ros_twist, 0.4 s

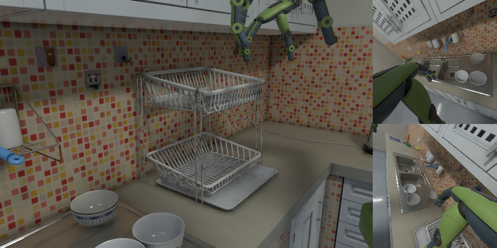R 313 -459 518, 0 0 -100, 100 0 0, 111, tips 15 -22 143, 23 104 144, 6 104 144. L 432 -86 559, 0 0 -100, -100 0 0, 118, tips 15 27 141, 23 -110 144, 6 -110 144. Camera 628 355 548, -9 -96 -25, -99 10 -1

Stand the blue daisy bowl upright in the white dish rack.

right_twist: {linear: {x: 0.170, y: -0.007, z: -0.120}, angular: {x: -0.01, y: -0.13, z: -0.09}}
right_gripper: {position: 0.080}
right_thumb: {thumb_x: 0.000, thumb_y: 0.016, thumb_z: 0.000}
right_index: {index_x: 0.000, index_y: -0.035, index_z: 0.000}
right_middle: {middle_x: 0.000, middle_y: -0.034, middle_z: 0.000}
left_twist: {linear: {x: 0.000, y: 0.000, z: 0.000}, angular: {x: 0.00, y: 0.00, z: 0.00}}
left_gripper: {position: 0.118}
left_thumb: {thumb_x: 0.000, thumb_y: 0.000, thumb_z: 0.000}
left_index: {index_x: 0.000, index_y: 0.000, index_z: 0.000}
left_middle: {middle_x: 0.000, middle_y: 0.000, middle_z: 0.000}
